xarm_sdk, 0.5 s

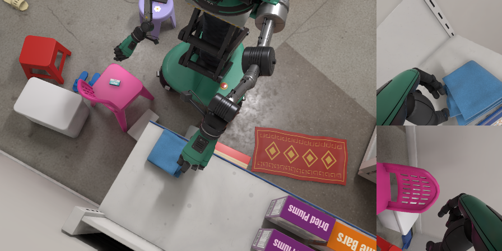R 309 -400 577, 21 -76 -61, 96 26 -1, 34, tips 15 13 125, 15 80 126, 7 43 74, -10 40 66, -21 39 60. L 728 224 1182, 10 -1 -100, -99 12 -10, 25, tips 15 -27 124, 23 -67 125, 6 -67 125, -10 -41 65, -21 -39 60. Camera 909 293 2189, -25 -11 -96, -47 88 2
right.set_servo_cartesian([308.9, -399.5, 577.4, -179.5, 52.1, 105.7])
right.set_gripper_position(299)
right.move_thumb(15.1, 13.1, 124.5)
right.move_index(15.1, 80.3, 125.7)
right.move_middle(6.5, 43.4, 73.8)
right.move_ring(-9.7, 40.3, 65.8)
right.move_little(-21.0, 38.6, 59.8)
left.set_servo_cartesian([728.0, 224.0, 1182.4, -174.5, 0.3, -97.0])
left.set_gripper_position(226)
left.move_thumb(15.1, -26.6, 124.3)
left.move_index(23.4, -66.9, 125.5)
left.move_middle(6.5, -67.2, 125.4)
left.move_ring(-10.0, -40.8, 64.8)
left.move_little(-21.4, -39.0, 59.6)

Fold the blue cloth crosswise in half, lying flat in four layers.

right.set_servo_cartesian([308.9, -399.3, 577.6, -179.5, 52.2, 105.7])
right.set_gripper_position(300)
right.move_index(15.2, 81.1, 125.7)
right.move_middle(6.5, 43.5, 73.7)
right.move_ring(-9.7, 40.0, 65.7)
right.move_little(-20.7, 38.6, 60.0)
left.set_servo_cartesian([721.8, 236.3, 1189.5, -172.0, 0.3, -97.0])
left.set_gripper_position(228)
left.move_thumb(15.2, -26.8, 124.2)
left.move_index(23.4, -66.5, 125.5)
left.move_middle(6.4, -66.8, 125.2)
left.move_ring(-10.0, -40.3, 65.9)
left.move_little(-21.5, -38.7, 59.5)
